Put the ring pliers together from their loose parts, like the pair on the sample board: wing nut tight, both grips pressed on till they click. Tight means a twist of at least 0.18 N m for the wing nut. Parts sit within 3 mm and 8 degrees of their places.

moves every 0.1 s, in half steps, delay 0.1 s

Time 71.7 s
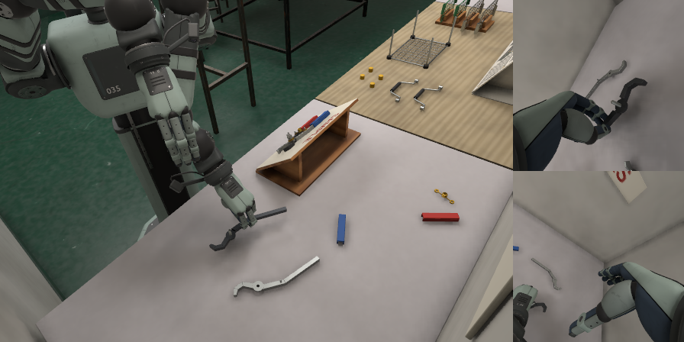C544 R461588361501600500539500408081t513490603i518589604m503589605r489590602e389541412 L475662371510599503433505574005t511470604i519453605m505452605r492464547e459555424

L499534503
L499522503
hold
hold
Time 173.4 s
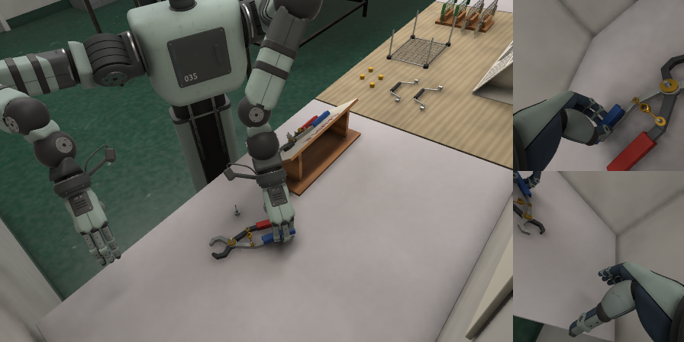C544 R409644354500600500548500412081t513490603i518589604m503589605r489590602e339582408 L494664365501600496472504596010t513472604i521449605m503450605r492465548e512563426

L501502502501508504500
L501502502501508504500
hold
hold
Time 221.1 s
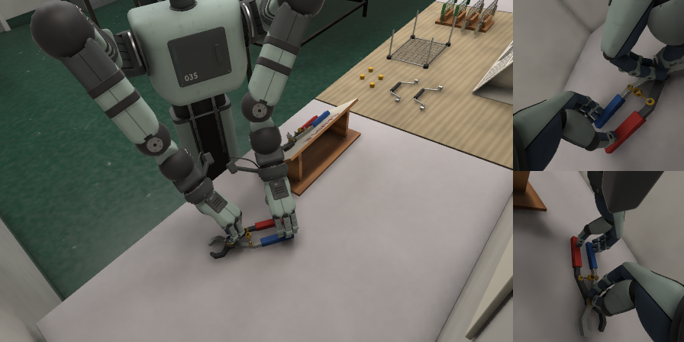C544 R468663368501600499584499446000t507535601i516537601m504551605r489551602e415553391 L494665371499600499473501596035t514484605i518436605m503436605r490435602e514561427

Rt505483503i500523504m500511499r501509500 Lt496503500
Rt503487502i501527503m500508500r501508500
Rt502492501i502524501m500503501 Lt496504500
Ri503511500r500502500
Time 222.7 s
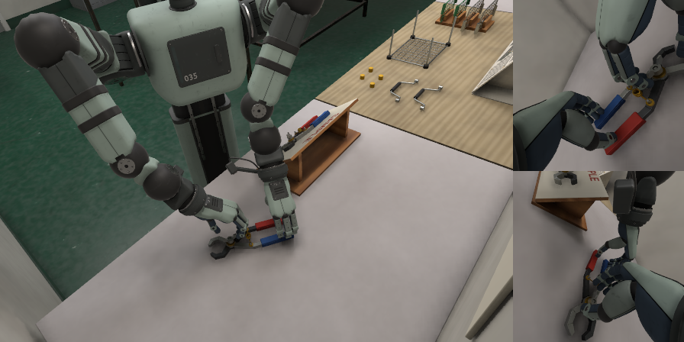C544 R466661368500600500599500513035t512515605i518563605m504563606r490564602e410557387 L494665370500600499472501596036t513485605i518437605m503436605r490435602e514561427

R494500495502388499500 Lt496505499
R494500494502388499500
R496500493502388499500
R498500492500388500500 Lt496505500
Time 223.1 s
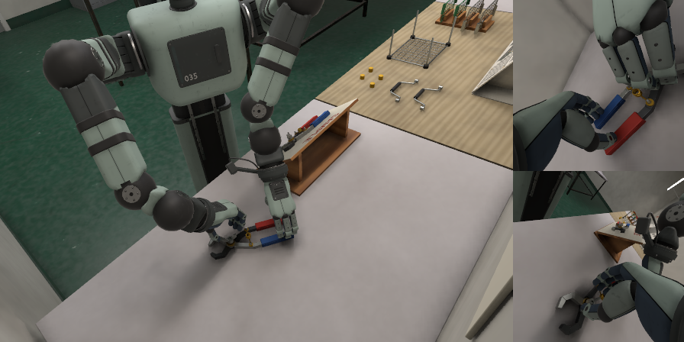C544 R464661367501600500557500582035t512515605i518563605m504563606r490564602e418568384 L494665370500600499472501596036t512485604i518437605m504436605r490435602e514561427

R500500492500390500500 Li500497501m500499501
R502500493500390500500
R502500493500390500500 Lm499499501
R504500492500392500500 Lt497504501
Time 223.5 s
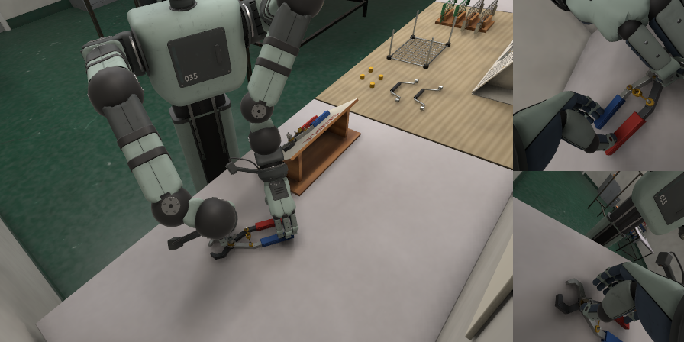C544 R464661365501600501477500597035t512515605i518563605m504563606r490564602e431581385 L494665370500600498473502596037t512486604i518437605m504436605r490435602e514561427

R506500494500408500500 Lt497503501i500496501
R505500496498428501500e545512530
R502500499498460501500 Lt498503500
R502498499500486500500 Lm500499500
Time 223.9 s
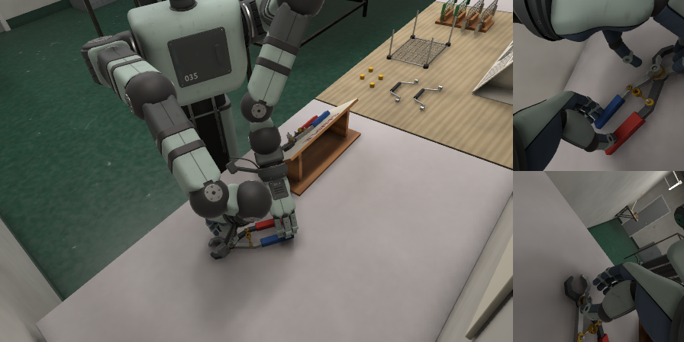C544 R465661363500600501420500560035t512515605i518563605m504563606r490564602e443586391 L494665371500600498473502596037t511486605i517436606m503436606r490435602e514561427

R500500500 Li500497500
Lt499503500
R499502503501504502500
R501500502501512502500
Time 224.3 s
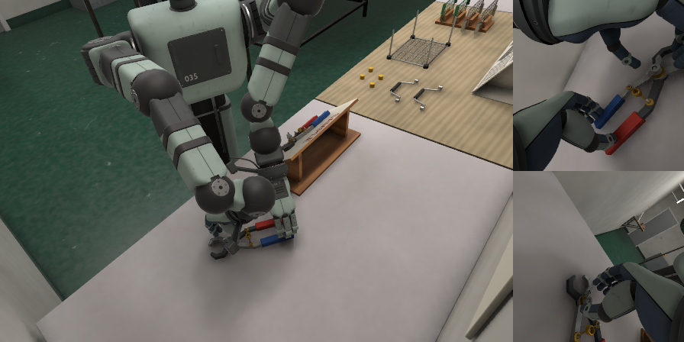C544 R465660363500600501416500555035t512515605i518563605m504563606r490564602e444586392 L494665371500600498473502596038t511486604i518436606m503435605r490435602e514561427

R498500501500524500500
R496500501498540501500 Lt500503501m499500500
R496500501498554501500 Li500497500
R498500501500560500500
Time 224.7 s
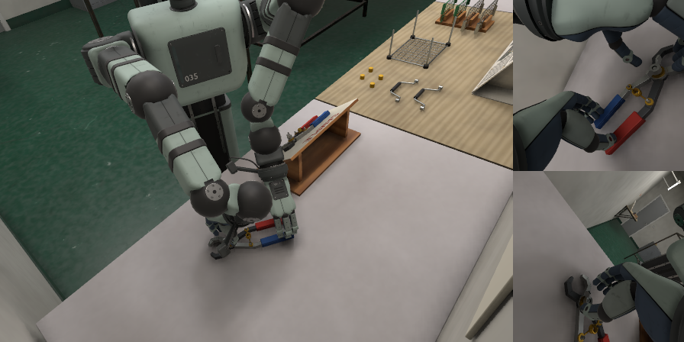C544 R465661363500600501427499569035t512515605i518563605m504563606r490564602e441586390 L494665371500600498473502596038t512486604i518436605m503435605r490435602e514561427

R498498501500558500500
R497498503500550500500 Lt500503500m500501500
R499500503500540500500
R499500503500528500500 Lt501503500i500498500m501500500
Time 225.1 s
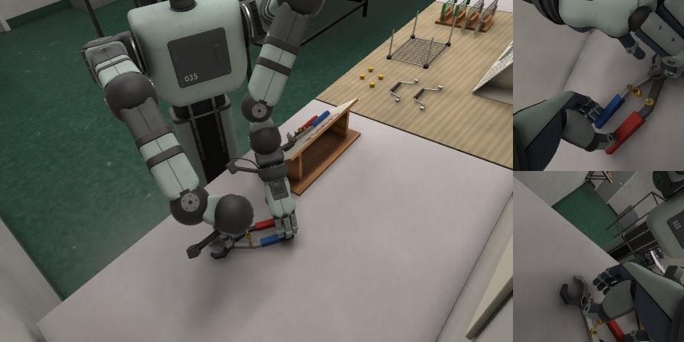C544 R464661363500600500462500592035t512515605i518563605m504563606r490564602e434583386 L494665371500600499473501596037t512485605i518436605m503436605r490435602e514561427

R499500503500518500500
hold
hold
Lt501502501
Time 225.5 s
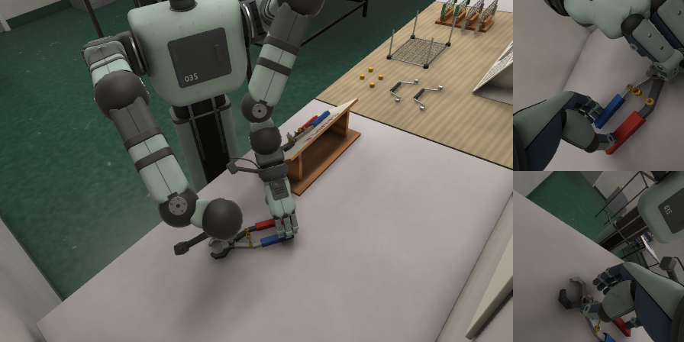C544 R464661363501600501476500597035t512515605i518563605m504563606r490564602e431582385 L495665371500600499473501596038t512486604i518436605m503436605r490435602e514561427

Lm500501501
Li499498501
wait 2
R503498501 Lt501501500
hold
Li500499500
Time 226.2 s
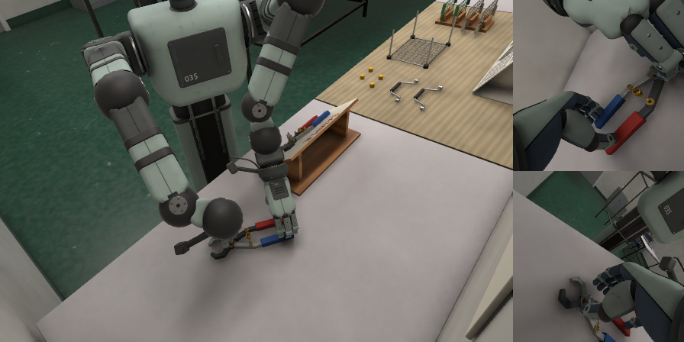C544 R464660363501600500476500597035t512515605i518563605m504563606r490564602e431582385 L495665371500600498473501596038t512486605i518436606m503436605r490435602e514561427

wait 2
R501506502 Lm500499500
R501510502t500502500i500498500m500497500r500498500
R501512502t500505500i500495500m500494500r500495500 Lt501500500i499499500
R499510503r500495500
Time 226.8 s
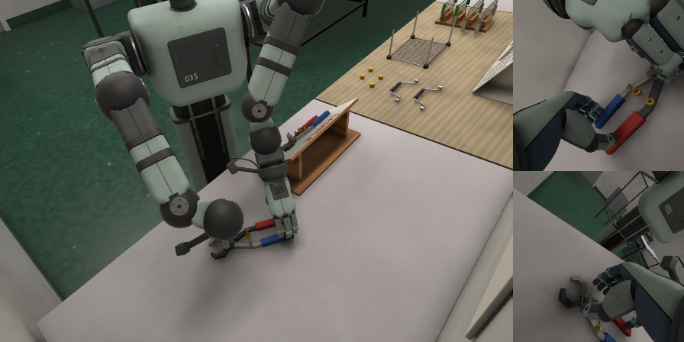C544 R464661364501600501476500597034t512516605i518563605m504563606r490563602e431582385 L495665371500600498473501596038t512486604i518435605m503436605r490435602e514561427

R499506503500504500500t500505500i500495500m500494500r500495500
R501502502500508500500t500505500i500495500m500494500r500495500
R501500502500518500500t500505500i500495500m500494500r500495500 Li499500501
R499500503500528500500t500505500i500495500m500494500r500495500
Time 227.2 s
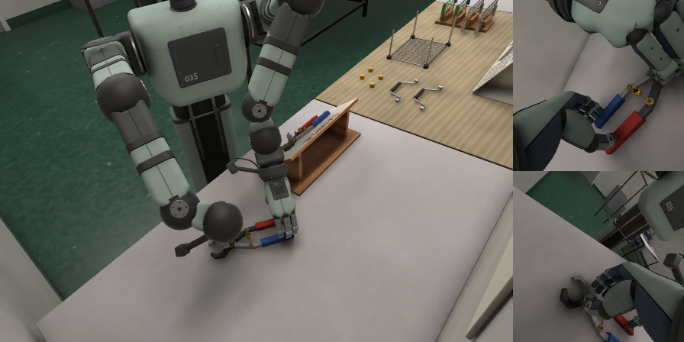C544 R464663364501600500479500598022t512521605i518557605m504555606r490557602e431583384 L495665371500600498473501596038t512486604i518435605m503436605r490435602e514561427

R500500506500548500500t500505500i500495500m500494500r500495500 Lt502500501
R500500508500568500500t500505500i500495500m500494499r500495500
R503500510501588502500t500501500i500495500m500498499r500495500 Lt502499501i500501500
R505500509501604502500i500495500r500500499
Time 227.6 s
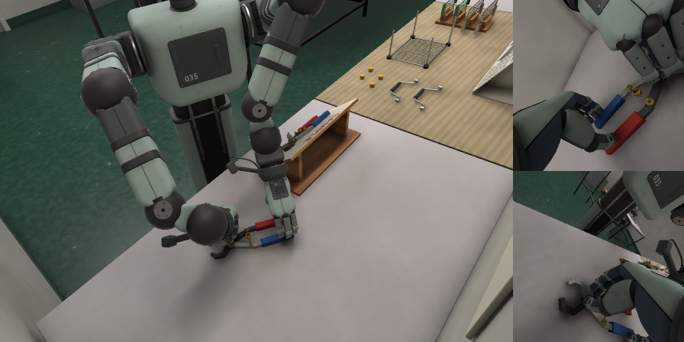C544 R464663365501600500513500599012t512525605i518551605m504549606r490551602e425578383 L494665371500600498473502596038t512486605i517435606m503435605r490435602e514561427

R505500509498610501500i500494500 Lm500501500
R507500508498610501500i500494500r500501500e444442507
R509500508500610500500t502509498i500497499m500498499r500499500
R510500505500610500500t503520494i499493496m500494498r500498499
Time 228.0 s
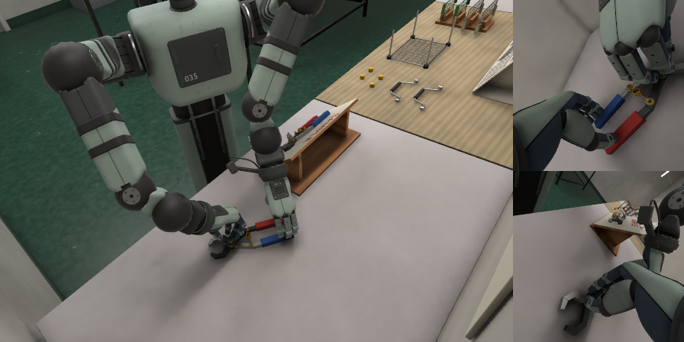C544 R465663367501600500580500560009t511525605i518545606m504549606r489552602e414565384 L495665371500600499473501596037t512486605i518435606m503436605r490435602e514561427

R512500505498610501500t505529488i499488492m500491496r500495498 Lt502499500
R511498503499608503500t504527487i499489492m500488494
R511498501500596500500i498487493m501486494r500498500
R510498497498578501500t503514494i498493497m501489496
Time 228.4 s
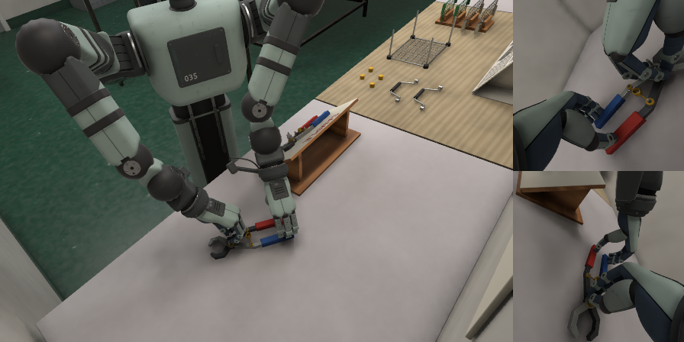C544 R467663368500600500599500483000t512537602i518538602m503549606r489548601e410557387 L495665371500600499473501596037t513486605i518436606m503436605r490435602e514561427

R504500499498546501500t501501500i500499500m500498499r500501500
Rt501495502i501503501m499502500r500501500 Lt501499500m500499500
Rr500502500 Li499502500
R499500498t502495501i500503500m500502500r500502500
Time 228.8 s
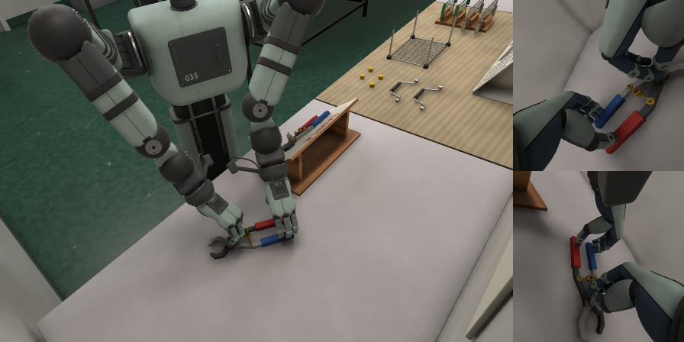C544 R469663367500600499586499448000t510538602i519538602m503549606r489548601e414554390 L495665371500600498473501596037t513485605i518435606m503436605r490435602e514561427

Rt502496501i500503500m500502500r500502500
Rt502494501i501505501m500504500r500504500
Rt502490502i502511502m500507500r500507501 Lt501499500
Rt502487502i501516503m500509500r500509501
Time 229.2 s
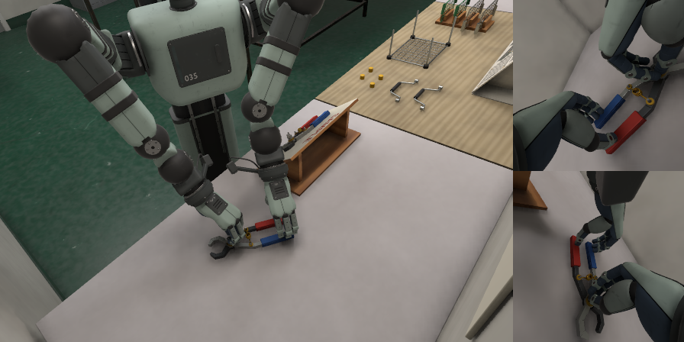C544 R468663367500600499586499448001t511533603i519541602m503552605r489551601e414554390 L495665371500600498473501596037t513485605i517435605m503436605r490435602e514561427

Rt501485501i500519502m500510500r500512501
Ri498516501m500506500 Li500502499
Ri498508500r500505500
Ri498502500r500501500
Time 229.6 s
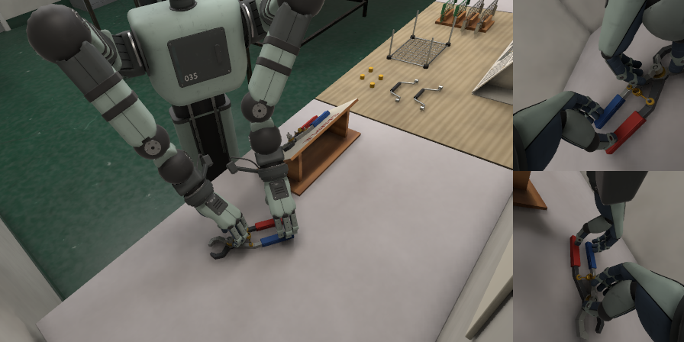C544 R468663367500600499586499448031t512518604i519561605m503563606r489563602e414554390 L495665371500600498473501596038t513486604i517436605m503436605r490435602e514561427

Li500502500
Lm500501500
R501496502
R501494502 Li500500501m499501501
R500490500500492500500
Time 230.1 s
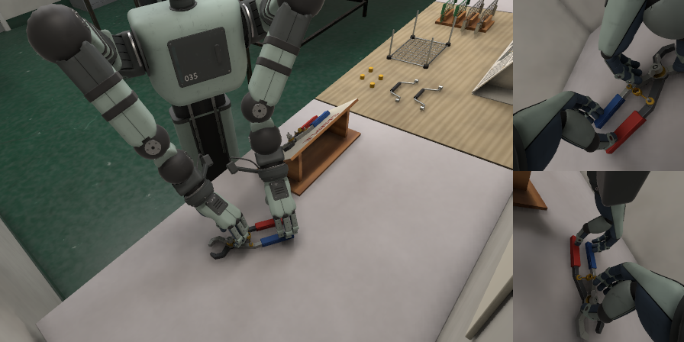C544 R469663367500600499586499449035t512516604i517563605m503563606r489564602e414554390 L495665371500600499473501596037t513485604i517437605m504436605r490435602e514561427

R500488500500480500500
R496490501500456500500 Lt500499500
R494496502502430499500 Li501498500
R492500502502408499500
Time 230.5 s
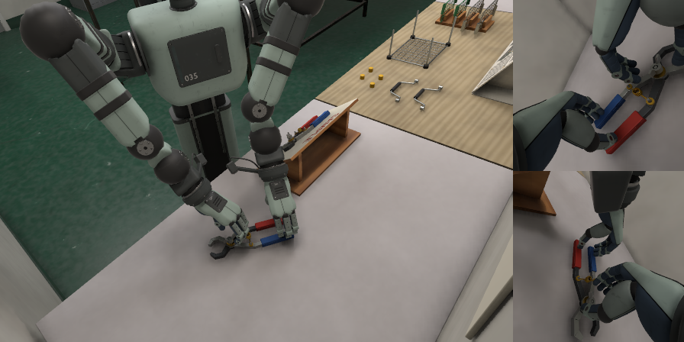C544 R468661367500600499593500464035t512516604i517563605m503563606r489564602e411553390 L495665371500600498473502596036t513485604i517438605m503436605r490435602e514561427

R491500499502394499500
R491500497500388500500
R492500496500386500500 Li500498500
R492500496502386499500
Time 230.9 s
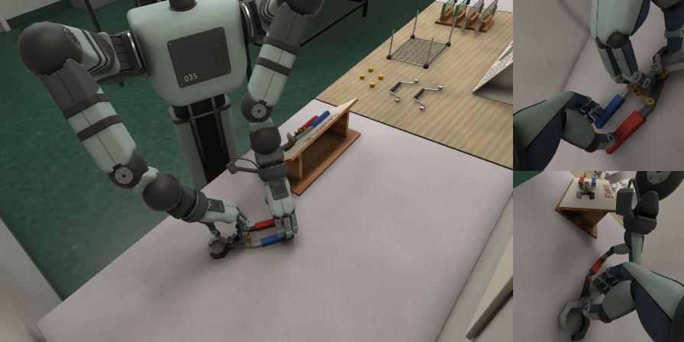C544 R466660367501600499593500537035t512516604i517563605m503563606r489564602e411560386 L495665371500600499473501596036t513486604i518437605m503436605r490435602e514561427

R494500495502388499500 Li500497501
R496500493500388500500 Lm500500501
R498500492500388500500
R500502492501388502500 Li500497501
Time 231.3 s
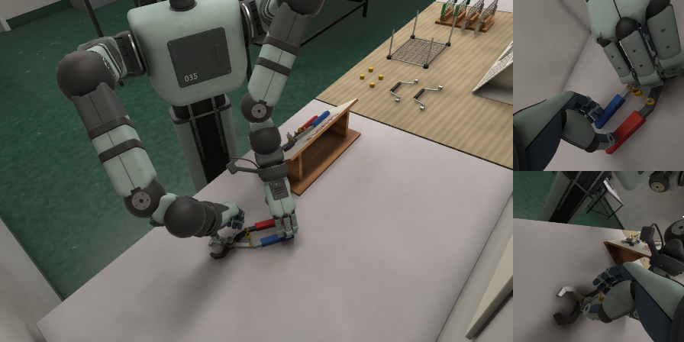C544 R464660365501600500534500594035t512516604i517563605m503563606r489564602e422572383 L495665371500600498473501596036t513486604i518437605m503436605r490435602e514561427

R501502491501390502500 Lm501500500
R502500493500406500500e555538521 Li500496500
R503498495500428500500
R501498497500460500500
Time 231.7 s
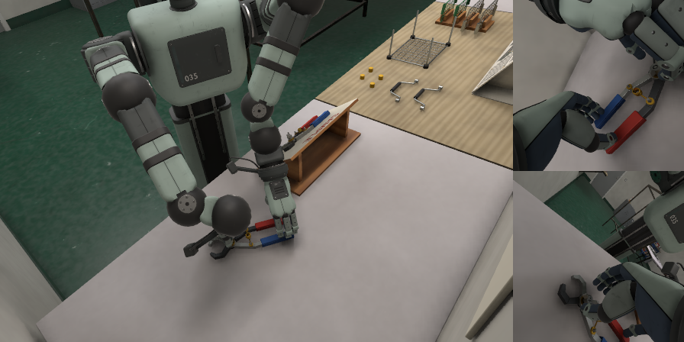C544 R465661363501600501457500590035t512516604i517563605m503563606r489564602e435584386 L495665371500600498473502596036t513485604i518437605m504436605r490435602e514561427

R502500499500486500500 Lt499499501
hold
hold
R498508501501516502500
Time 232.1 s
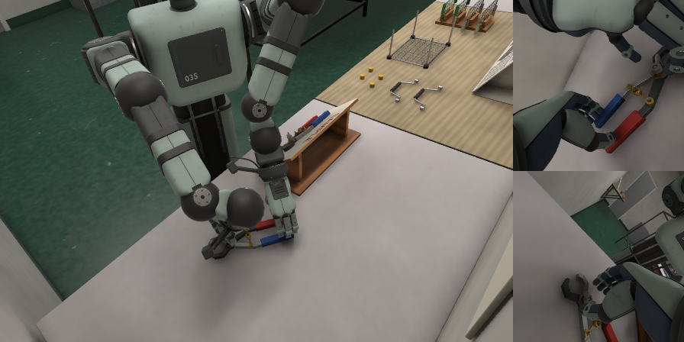C544 R465660363501600501441500581035t512516604i517563605m503563606r489564602e438585388 L495665371500600499473501596036t513484605i518436605m504435605r490435602e514561427

R496514501501528502500t500502500i500499500m500498500r500498500 Lt499500500i500497501m500501500
R494514500500528500500t500505500i500495500m500494500r500495500
R496510501500520500500r500495500
R498506501500514500500t500504500i500495500m500494500r500495500 Lt499500500
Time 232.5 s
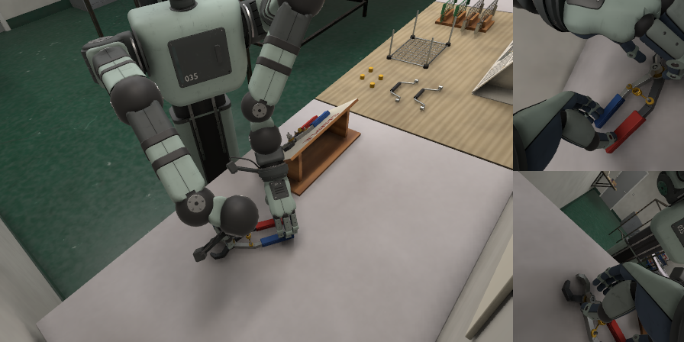C544 R464662363500600501454499589031t512517604i517562605m503561606r489562602e435586386 L495665371500600499473501596036t513485605i518436605m504436605r490435602e514561427

R499504503500510500500t500504500i500495500m500494500r500495500
R501500502500516500500i500495500m500494500r500495500 Lt499501500
R501498502498526501500t500504500i500495500m500494500r500495500
R499500504498544501500t500504500i500495500m500494500r500495500
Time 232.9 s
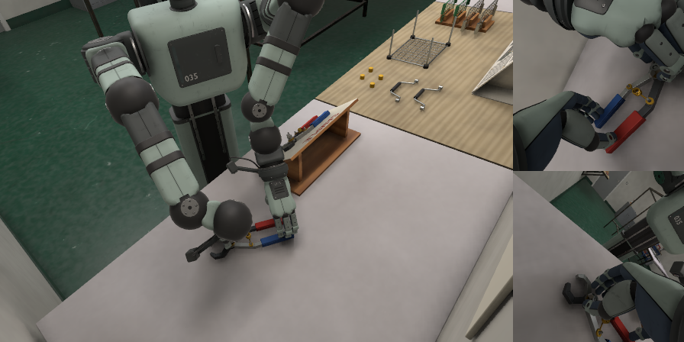C544 R464663363500600501463499593019t513522604i517555605m503553606r489556602e433585385 L495665371500600498473501596036t513485605i518436606m504436605r490435602e514561427

R498500507500562500500t500504500i500495500m500494499r500495500 Li500497500
R499500509500582500500t500504500i500495500m500500499r500495500
R501500510500596500500t500499500i500495500r500499500
R503500510500602500500i500495500
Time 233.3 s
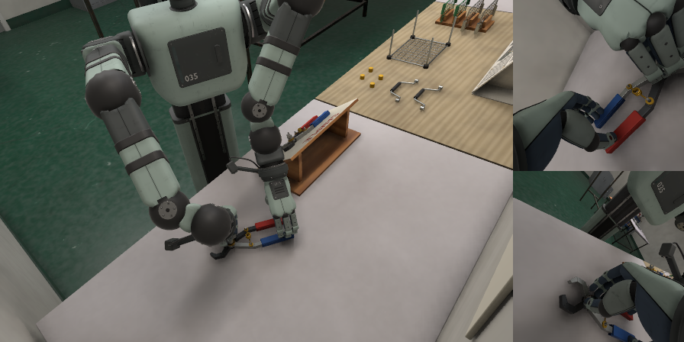C544 R464663365500600500507500600011t512525605i517549605m503549606r489551603e426579383 L495665371500600498473501596036t513485604i518436605m504436605r490435602e514561427

R505500509500602500500i500494500 Lm499499500
R507500508500602500500t501507499i500497499m500499500r500498499 Lt499501500
R507500508501602502500t502519495i500492496m500495499r501496499e450452507
R508500506501602502500t504528489i499487493m501493497r501495498e457458509
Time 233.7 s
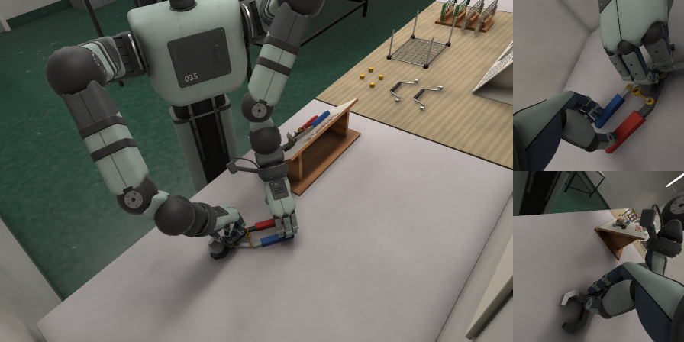C544 R465663366501600500574499567010t512524605i517544606m503550605r489552603e415567383 L494665371500600499473501596036t513485604i518436605m503436605r490435602e514561427

R510500505498602501500t504527488i499489493m501491496r501496498e468462512 Li500497501
R512498505498600501500t504525488i499487493m501488494r500497499 Lt499501501m500499501
R513496500498598501500t504522489i499486492
R511498496498588501500t503510496i500495498m500489496
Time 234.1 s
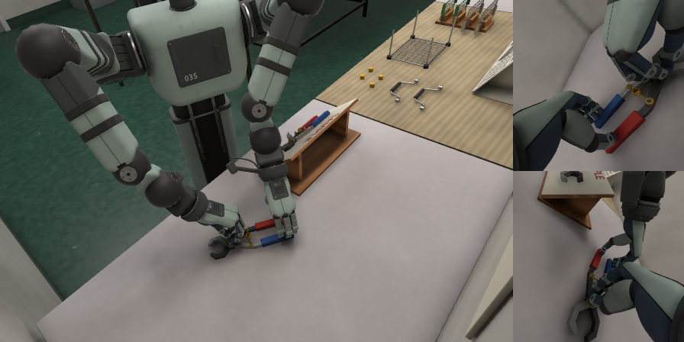C544 R467664368500600500600500498000t511537602i517537602m504549605r490547601e409559386 L494665371500600498473502596037t513485604i517436605m503436605r490435602e514561427

R507498496498572501500t503508497i500497499m500494498r500501500 Lm501500500
R503498495498542501500t502503499i500499500m500498499r500501500
R501498496498516501500t501500500i499500500m500500499 Lt498502500
Ri500501499m500501499 Li500498500
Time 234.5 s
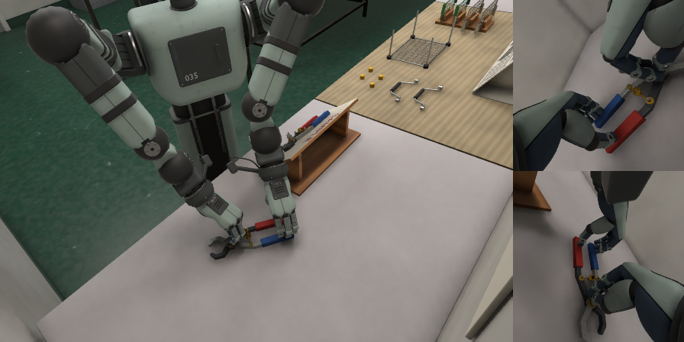C544 R469664368500600500586500449000t509537601i517537603m504549605r490548601e414555389 L495665371499600498473501596036t513484605i518436606m504436605r490435602e514561427

Rt502500499r500501500 Lt498503500
Rt502500500i500502500m500501500r500502500
Rt502497500i500503501m500503500r500504500
Rt503491502i500511502m500507500r500507500
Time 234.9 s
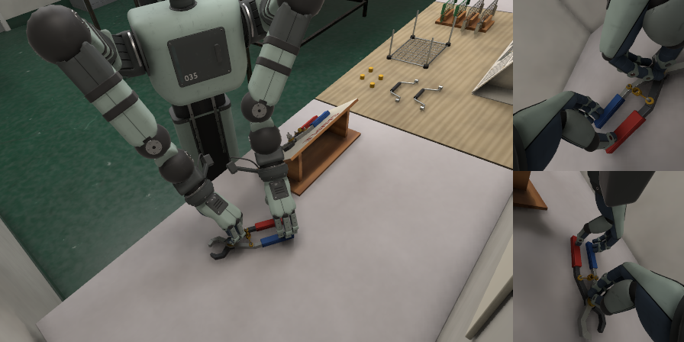C544 R469663367500600499585500448000t508536601i517538602m504550605r490549601e414554390 L495665371500600499473501596037t513485604i518436605m504436605r490435602e514561427

Rt503485503i501518503m500511500r500509501 Lm499500500
Rt504482503i501524503m500512500r500510501
Ri500521502m500507501r500508501
Ri500511500m500502500r500505500
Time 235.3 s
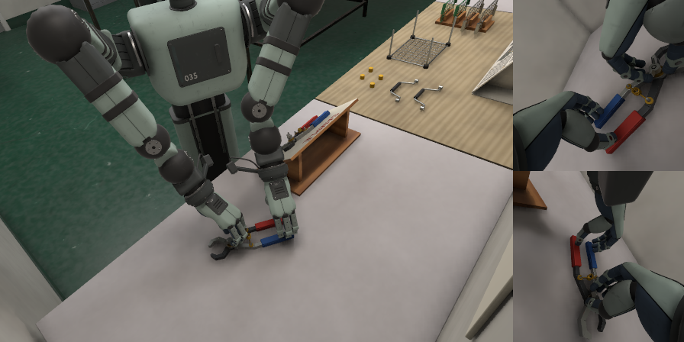C544 R468663367500600499585499448021t511523604i518554605m504561605r490558602e414554390 L494665371500600499473501596037t513485604i518436605m503436605r490435602e514561427

Ri500503500
Rt500498500i500499500 Lm500499501
hold
R501498502 Li500498501
R500494500500498500500
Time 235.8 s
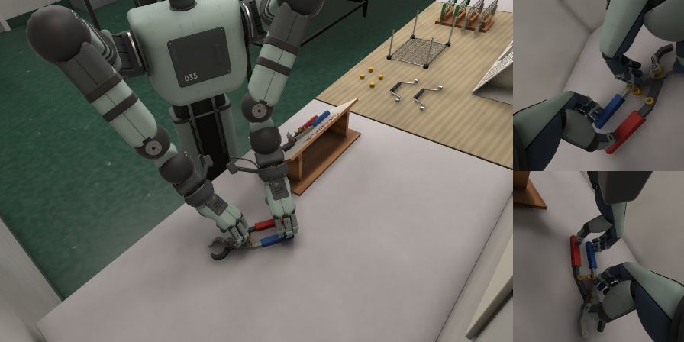C544 R468663367500600499585500448035t512516604i518564605m504563605r490563602e414554389 L495665371500600499473501596037t513485604i518436605m503436605r490435602e514561427

R500490500500492500500
R498488501500480500500 Lm501499500
R499490503502456499500
R496494501502432499500
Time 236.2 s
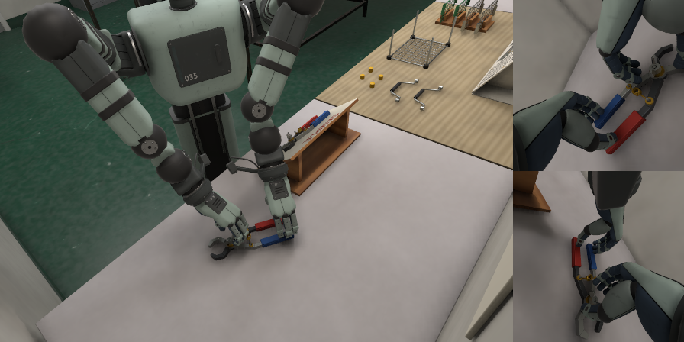C544 R468662367500600499589500454035t512516604i518563605m504563605r490563602e412553390 L495665371500600498473502596037t513485604i518436606m503436605r490435602e514561427

R492498500502412499500 Lm500499500
R492500500500398500500 Lm499500500
R491500499499392498500
R493500498502390499500 Li501498500
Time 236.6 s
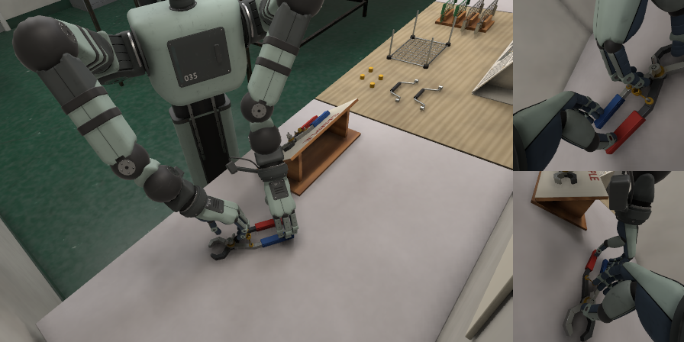C544 R466661367500600499599500514035t512516604i518563605m504563605r490563602e409558386 L494665371500600498473502596037t512485604i517436606m504435605r490435602e514561427

R492502496502390499500
R494502495502392499500
R496500493500392500500
R498500492500392500500 Lm501500500
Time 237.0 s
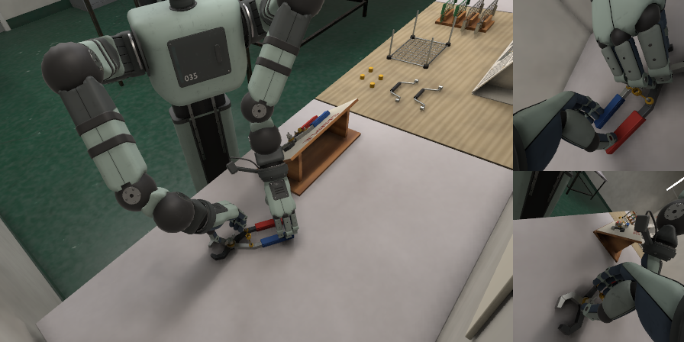C544 R465661366501600500557499582035t512516604i518563605m504563605r490563602e417568383 L495665371500600498473501596037t513485604i518436605m503436605r490435602e514561427

R500500492501392502500 Lt498502500
R500500492501394502500
R502500493500408500500
R503500495500430500500
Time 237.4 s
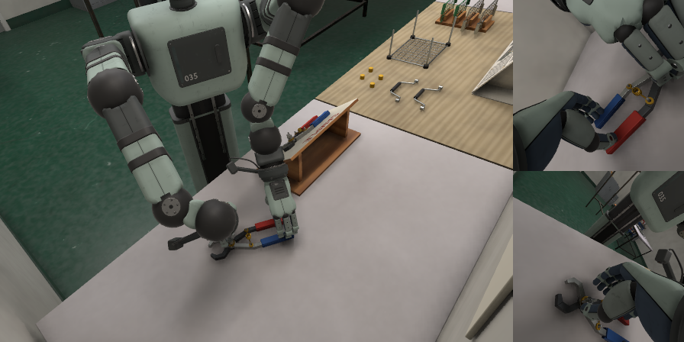C544 R464661364501600500480500598035t512516604i518563605m504563605r490563602e430581384 L495665371500600498473501596037t513486604i518436605m504436605r490435602e514561427

R501500497500460500500
Lm499501500
Li500498500
hold
